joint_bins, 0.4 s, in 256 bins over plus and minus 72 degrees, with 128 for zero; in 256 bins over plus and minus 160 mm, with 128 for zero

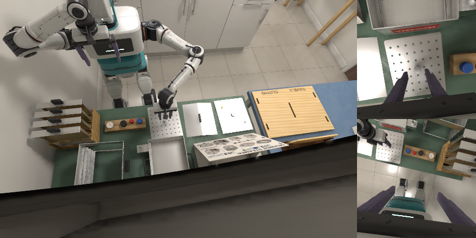R joints 129 16 -72 88 -49 115 -91, 302 -42 397, 0 0 -100, 0 -100 0, 128. L joints 95 41 -96 91 94 -87 47, 506 212 68, 0 0 -100, -5 -100 0, 51. Torso joints 254. Base. Camera 923 122 1056, -36 16 -92, 23 97 8

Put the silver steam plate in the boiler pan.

127 128 128 129 128 127 128 255 122 127 125 127 124 135 129 80 131 128 128 128
